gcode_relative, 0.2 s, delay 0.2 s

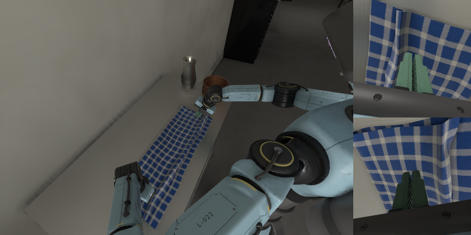R 520 172 57, 27 26 -93, -65 -66 -37, 3. L 153 552 54, -7 -7 -100, 70 70 -10, 3. Camera -74 482 743, 65 -20 -73, -30 -96 -1

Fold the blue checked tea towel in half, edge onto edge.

T1 G91 G1 X-1.8 Y6.9 Z-12.2 A0.2 B-0.8 C-0.1 S6.5
T2 G91 G1 X6.0 Y-2.1 Z-10.8 A-0.4 B0.3 C0.0 S6.6
